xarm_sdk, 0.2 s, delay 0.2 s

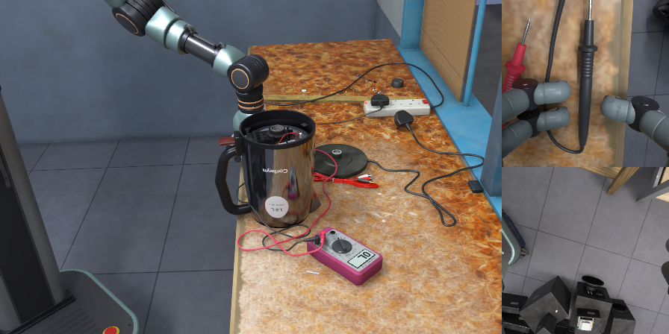R 652 -245 347, 16 23 -96, 90 -43 5, 126, tips 0 -75 146, 12 74 147, -12 74 147. L 403 483 7, 0 0 -100, -78 -62 0, 22, tips 0 20 130, 12 -19 131, -12 -19 131. Camera 1245 -283 704, -63 57 -53, 69 72 -6
right.set_servo_cartesian([651.8, -244.8, 347.2, 177.2, -16.0, 65.4])
right.set_gripper_position(850)
right.move_thumb(0.0, -74.9, 145.6)
right.move_index(11.5, 73.6, 146.7)
right.move_middle(-11.5, 73.6, 146.7)
left.set_servo_cartesian([403.3, 483.4, 6.8, -180.0, 0.0, -51.4])
left.set_gripper_position(148)
left.move_thumb(0.0, 20.2, 129.8)
left.move_index(11.5, -18.6, 130.6)
left.move_middle(-11.5, -18.9, 130.6)

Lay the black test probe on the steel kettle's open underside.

right.set_servo_cartesian([651.5, -244.9, 347.3, 177.2, -16.1, 65.4])
left.set_servo_cartesian([403.6, 482.8, -2.3, -180.0, 0.0, -51.4])
left.move_index(11.5, -18.5, 130.6)
left.move_middle(-11.5, -18.6, 130.7)
